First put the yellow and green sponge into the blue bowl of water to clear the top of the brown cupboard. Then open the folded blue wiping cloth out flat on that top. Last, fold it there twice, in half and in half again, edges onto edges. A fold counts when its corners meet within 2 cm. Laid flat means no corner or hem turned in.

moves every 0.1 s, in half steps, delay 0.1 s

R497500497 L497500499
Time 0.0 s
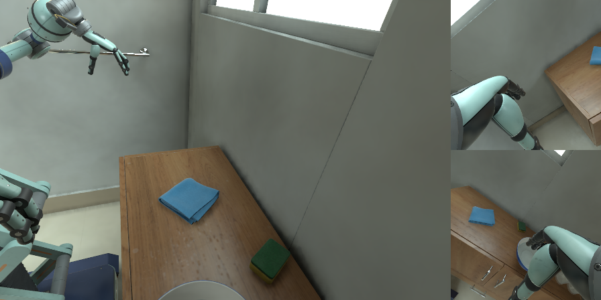C533 R441560286499600500593501538096t515488623i521606624m504606625r487607622e374545213 L403565462500600500407500463096t515512623i521394624m504394625r487393622e314555490

hold
R503496497501500497500
R511492496503502497500
R523488495505504496500e554508506
R534484495507506496500e567516506
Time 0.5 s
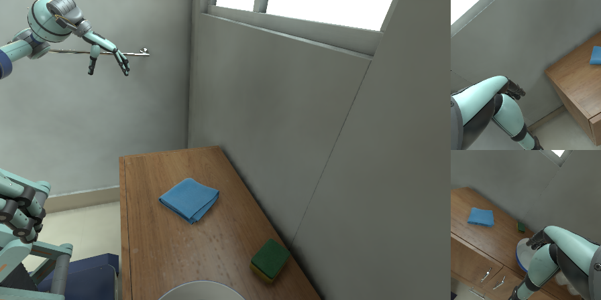C533 R442559286500600501593500537096t515488623i521606624m504606625r487607622e374545214 L403565462500600500407500463096t515512623i521394624m504394625r487393622e314555490

R544482494508508493500e572518508
R554478493510510493500e577520511
R565474492513512489500e582526513
R573474493516514491500e588528518
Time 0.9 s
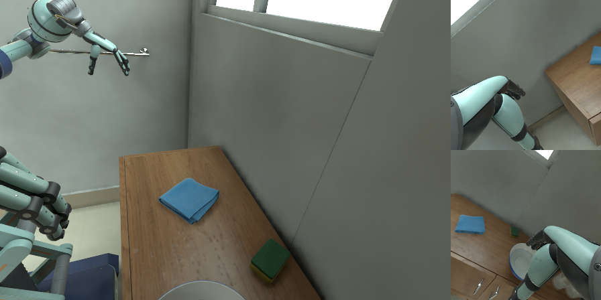C533 R452555286504600507595494532096t515488623i521606624m504606625r487607622e382548214 L403565462500600500407500463096t515512623i521394624m504394625r487393622e314555490

R580476493516516491500e593532522
R588480493517518493500e600538531 L497498499
R595482495517518493500e605540538
R601488495517520494500e607544545
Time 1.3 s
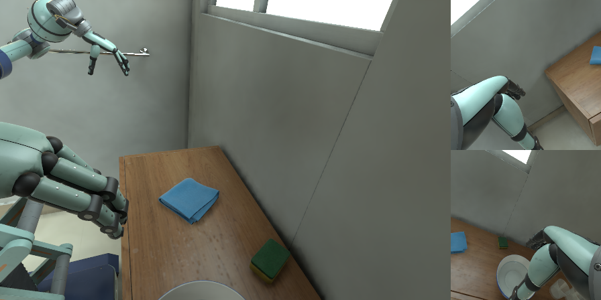C533 R470550285512598518597485519096t515488623i521606624m504606625r487607622e395553217 L402565462500600500407500463096t515512623i521394624m504394625r487393622e314555490

R604492496520524496500e606542554
R608500501518526498500e608544560
R609508505516526499500
R609520513516526503500
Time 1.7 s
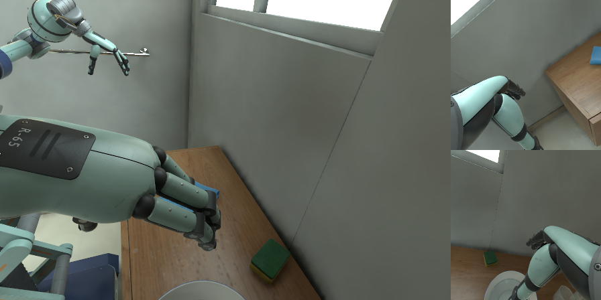C533 R493548285518594528598481501096t515488623i521606624m504606625r487607622e413559225 L403565462500600500407500463096t515512623i521394624m504394625r487393622e314555490

R607528518514528504500
R603536526513528506500e590532591
R596546532511528507500e586534598
R589554541507528510500e581532606
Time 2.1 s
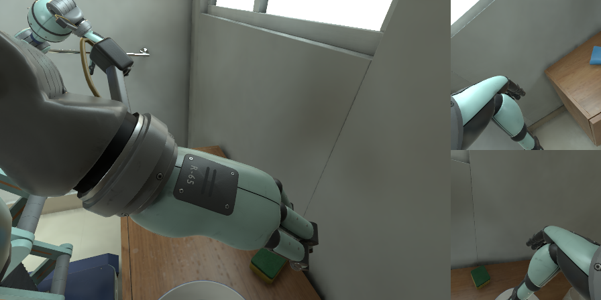C533 R516553289520592535597487480096t515488623i521606624m504606625r487607622e429565239 L403565462500600500407500463096t515512623i521394624m504394625r487393622e314555490

R580558548504528511500e570524608
R570560553501526510500e562518608
R558564557497524511500e554514609
R549566562495522512500e547514613
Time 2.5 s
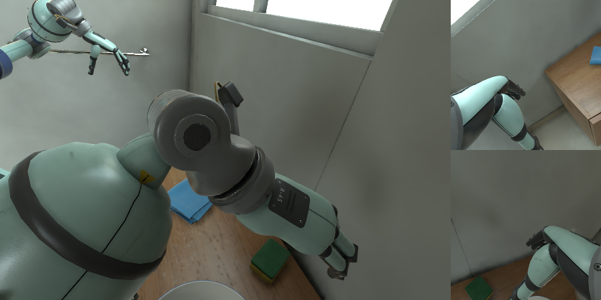C533 R535566299519592535592496461096t515488623i521606624m504606625r487607622e442571257 L403565462500600500407500463096t515512623i521394624m504394625r487393622e314555490

R537562564493520511500e540510611
R527562565491518511500e531508610
R518556563490518509500e523504604
R511554561488516508500e520498603
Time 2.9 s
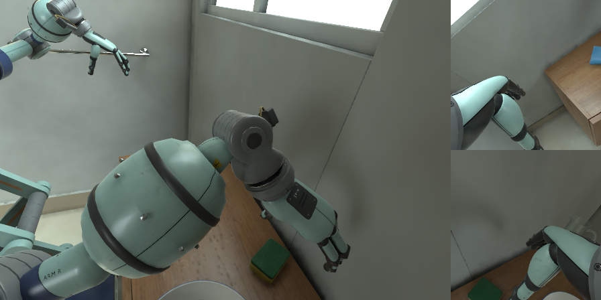C533 R544580312514595529585503448096t515488623i521606624m504606625r487607622e449574276 L403565462500600500407500463096t515512623i521394624m504394625r487393622e314555490

R503548556487512506500e513500592
R498542551489510506500e512496589
R494536546489510506500
R492530540490508503500
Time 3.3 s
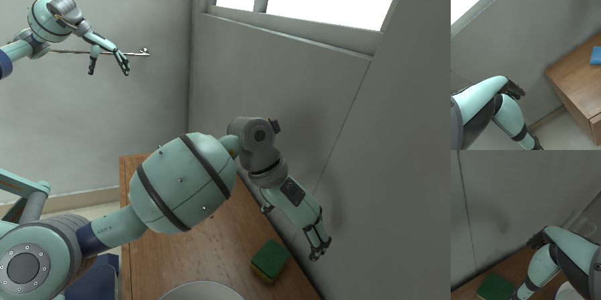C533 R546591324511597520580503440096t515488623i521606624m504606625r487607622e452576292 L403565462500600500407500463096t515512623i521394624m504394625r487393622e314555490

R490524533490506503500
R489518525492506502500
R490510520494504502500
R491508511e500492546
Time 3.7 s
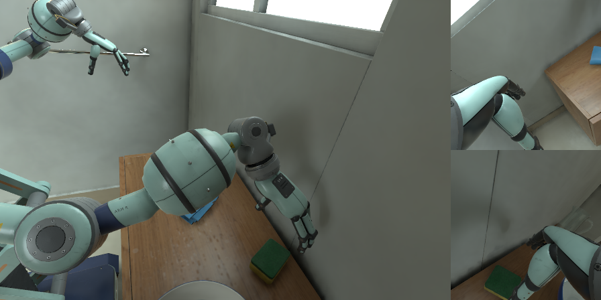C533 R545597331509599512576501435096t515488623i521606624m504606625r487607622e452576300 L403565462500600500407500463096t515512623i521394624m504394625r487393622e314555490

R493504504e501490535
R494502500500500500500e503484528
Re502482525
hold
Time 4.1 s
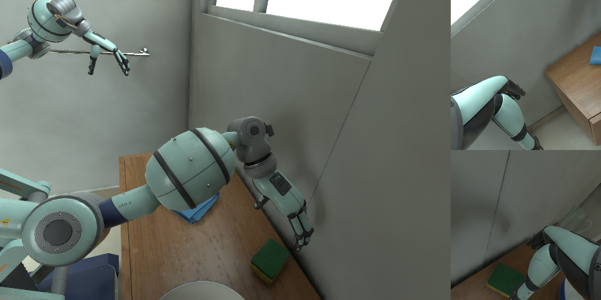C533 R545598333509599511576500435096t515488623i521606624m504606625r487607622e452576303 L403565462500600500407500463096t515512623i521394624m504394625r487393622e314555490

hold
hold
hold
R493496498
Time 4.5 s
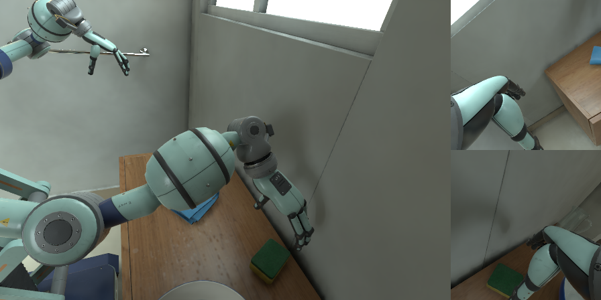C533 R545598333509599511576500435096t515488623i521606624m504606625r487607622e452576303 L403565462500600500407500463096t515512623i521394624m504394625r487393622e314555490

hold
hold
R493498498
hold
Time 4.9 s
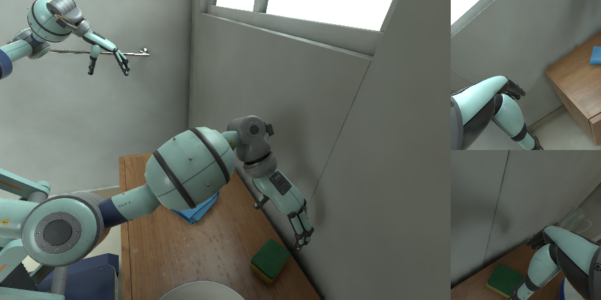C533 R545598333509599511576500435096t515488623i521606624m504606625r487607622e452576303 L403565462500600500407500463096t515512623i521394624m504394625r487393622e314555490

R493502498t500501500i500499500m500499500r500499500
R497520497t500504501i500496501m500495500r500495500
R501544497t500504501i500495501
R504572501t500506501i500493501m500495500r500495500
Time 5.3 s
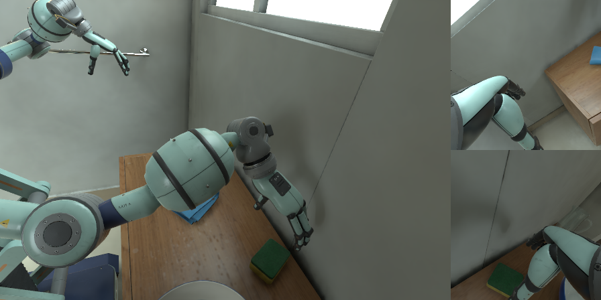C533 R545599333509599511576500435096t515490623i521604625m504605625r488605622e451577303 L402565462500600500407500463096t515512623i521394624m504394625r487393622e314555490

R506590500t500506500m500495500r500495500
R506596498t500504501i500499500m500499500
R503586497t500512502i500495501m500496500
R497576499t500501500i500501500m500499500
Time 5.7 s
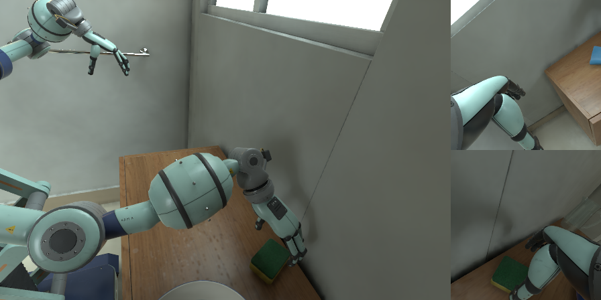C533 R548617333509599511576500435087t515496624i521597626m504599625r488598622e450584304 L403565462500600500407500463096t515512623i521394624m504394625r487393622e314555490

R493566498t500507500i500497500m500497500
R491550497t500511500i500494500m500497500
R491536497t500496499i500501499m500499500
R491528497m500501500
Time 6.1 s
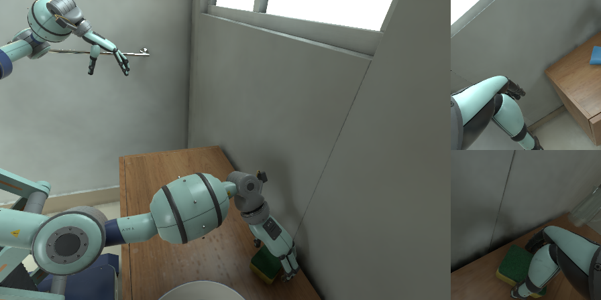C533 R548631333509599511576500435075t515505625i521593626m504596625r488598622e448589306 L403565462500600500407500463096t515512623i521394624m504394625r487393622e314555490

R491522497t500489499
R489516497
R491514497501500502500t500499500
hold
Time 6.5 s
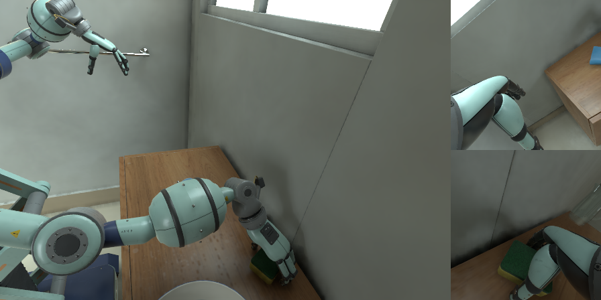C533 R548635333510599510576499435085t515496624i521597625m504596624r488598622e448590307 L402564462500600500407500463096t515512623i521394624m504394625r487393622e314555490

Rm500502502
Rt500501500i500497501m500498502r500499500
R489504497t500504500i500493500m500494501r500495500
R491496497t500508500i500490500m500491501r500492500
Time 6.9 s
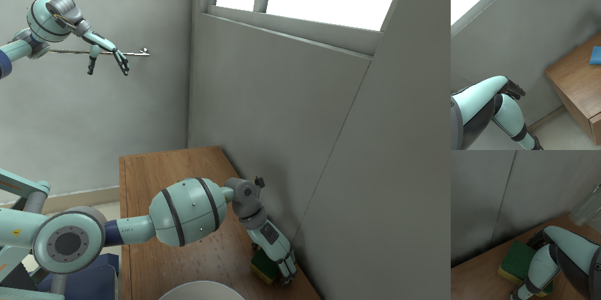C533 R549635333511599509576498435083t515497624i521596625m504595625r488597622e448590307 L402565462500600500407500463096t515512623i521394624m504394625r487393622e314555490

R491488497t500510500i500490500m500487501r500490500
R489482497t500511500i500490500m500488500r500490500
R489482497t500511500i500489500m500490500r500489500
Rt500511500i500495500m500495500r500490500
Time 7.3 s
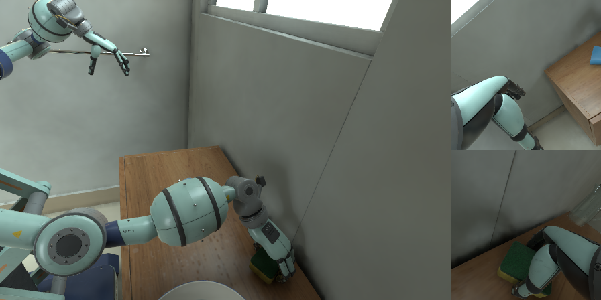C533 R548634333509599510576500435062t515507625i521584625m504584626r488586622e448590306 L403565462500600500407500463096t515512623i521394624m504394625r487393622e314555490

R492494496i500495500m500495500r500495500
Rt499500500i500499500m500499500r500494500
Rt500504499i500495499m500497499r500494500
Rt500510499i500493499m500496499
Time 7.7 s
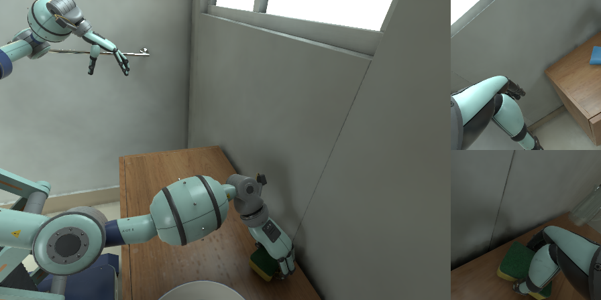C533 R549632333509599510576500435053t516511625i521579626m504579626r488579622e448589306 L403565462500600500407500463096t515512623i521394624m504394625r487393622e314555490

Rt500513499i500492499m500496499
R491494497t500513499m500496499r500496500
R486480490t500512499i500493500m500495500r500495500
R481460481t500511499r500495499
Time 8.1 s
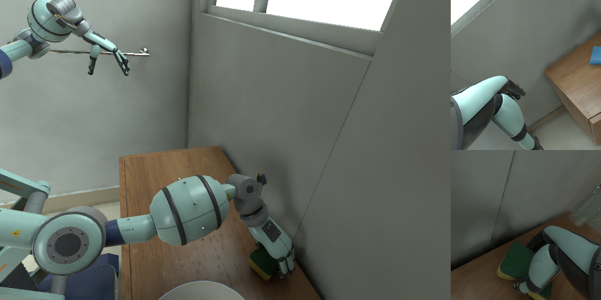C533 R548632333509599510576500435047t516514624i521575625m504577625r487575622e448589306 L403565462500600500407500463096t515512623i521394624m504394625r487393622e314555490

R474436471t500511499i500493500m500495500r500495499
R469418464i500493499m500495499r500494499
R466412459t499508499i500494499e507476464
R463412457t499506499i500496499r500494500e508474466
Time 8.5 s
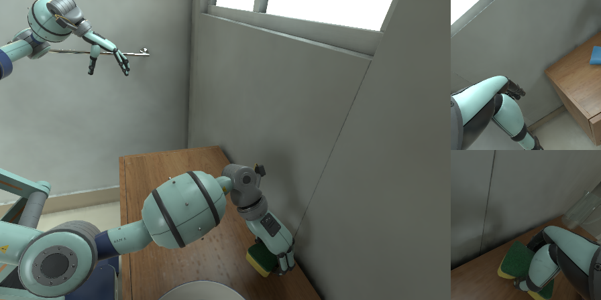C533 R544620328509599510576500435041t516517624i521572625m504573625r487572622e448590298 L403565462500600500407500463096t515512623i521394624m504394625r487393622e314555490

R460422448500494500500t499505500i500497500
R457440445499488503500t499504500i500498500m500498500
R460462448497478503500t499504500m500499500
R464476455497470503500t499505500i500498500
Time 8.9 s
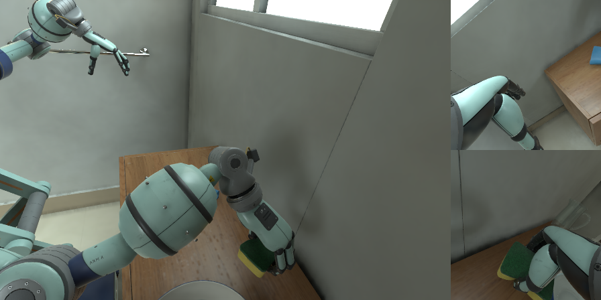C533 R537605318509599510578499438043t516515625i521572626m504572625r487569622e447589285 L403565462500600500407500463096t515512623i521394624m504394625r487393622e314555490

R466490459496466501500t499505500
R464494455496464501500i500498500
R464496453496464501500t499505499
R461498452496464501500
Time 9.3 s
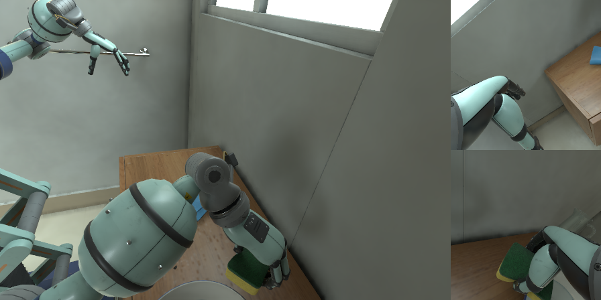C533 R530602309506599508591498458045t516512625i521573626m504572625r487569622e443592270 L403565462500600500407500463096t515512623i521394624m504394625r487393622e314555490

R461500450496464501500i500498499
R461500450496466501500
R461500450496466501500
R459500452496464501500t500510500i500496500e471488450
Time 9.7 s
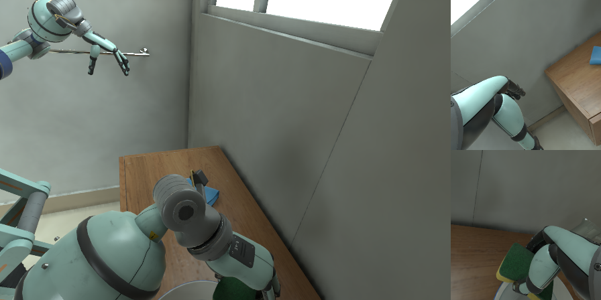C533 R522602298503600506599498484046t515511624i521573625m504572625r487569622e435592255 L403565462500600500407500463096t515512623i521394624m504394625r487393622e314555490

R461500450496464501500t500513499i500495499m501497499
R461500450496466501500i500494499
R461500450496468501500t500510499i500496499
R462500453496470501500t499507500i500498500m500499500
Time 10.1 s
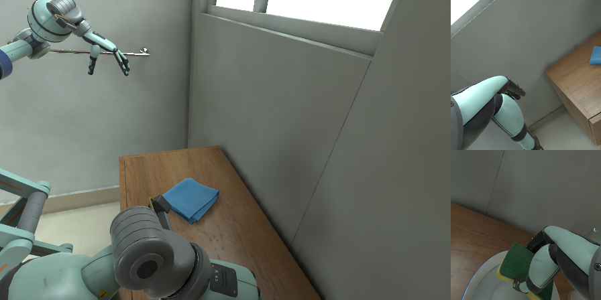C533 R514602288501600503599498510042t516515624i521571625m504572625r487569622e426589241 L403565462500600500407500463096t515512623i521394624m504394625r487393622e314555490

R469502464497476503500t499505500
R479502473499482503500t499505500
R486500483498490501500t499505500i500498500
hold
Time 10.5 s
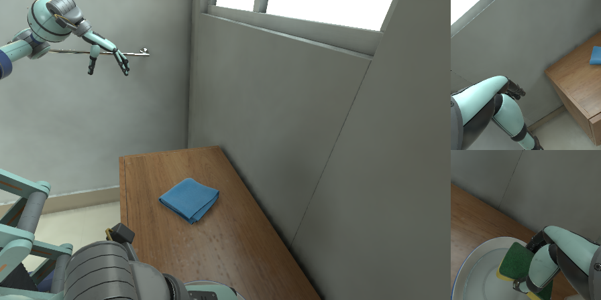C533 R508602281500600500596500528044t516513625i521572625m504572625r487569622e418585233 L402565462500600500407500463096t515512623i521394624m504394625r487393622e314555490

Rm500499500
hold
Rt499506500i500498500
hold
hold
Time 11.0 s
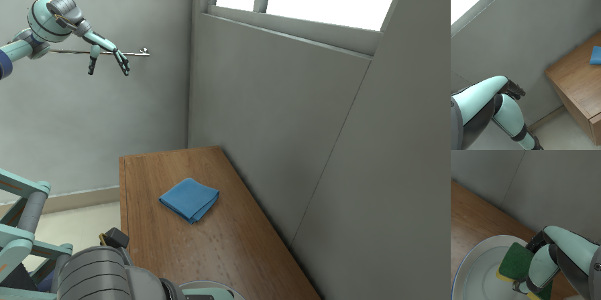C533 R508602280500600499595500530046t516512625i521573626m504573626r487569622e418585233 L403565462500600500407500463096t515512623i521394624m504394625r487393622e314555490

R494502496t500506499
hold
hold
Rt499507499i500497499
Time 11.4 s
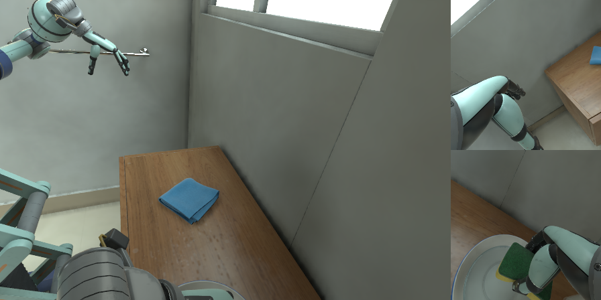C533 R508602280500600499595500530047t516511625i521573626m504573626r487569622e418585232 L403565462500600500407500463096t515512623i521394624m504394625r487393622e314555490

Rt499508499
R494508496
R494526496t499509500i500497500
R494542496
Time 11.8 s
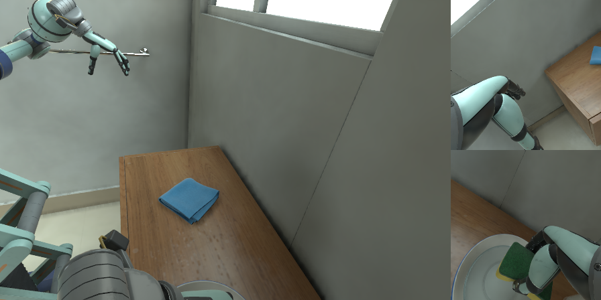C533 R507604280500600499595500530046t516512624i521573625m504573626r487569622e417585232 L403565462500600500407500463096t515512623i521394624m504394625r487393622e314555490

R494554496
R497558497
R495558497t499506499
R494554496i500498499
